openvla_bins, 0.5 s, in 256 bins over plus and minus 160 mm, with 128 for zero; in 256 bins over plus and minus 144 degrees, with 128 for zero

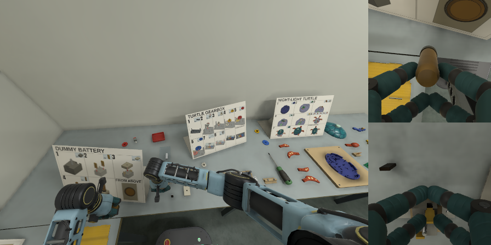R -116 336 638, 0 70 72, -100 6 -6, 0, tips 19 -7 128, 19 5 128, -19 12 130, -19 -11 130. L -303 362 506, 0 70 72, 98 -13 12, 16, tips 18 14 131, 19 -18 131, -19 -6 127, -19 5 128. Base. Camera 742, 0 -70 -72

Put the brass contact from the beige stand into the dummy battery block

128 132 132 128 128 128 0 128 128 128 128 128 128 128 128 128 128 128 128 128 128 128 128 128 128 3 128 128 128 128 128 128 128 128 128 128 128 128 128 128 128
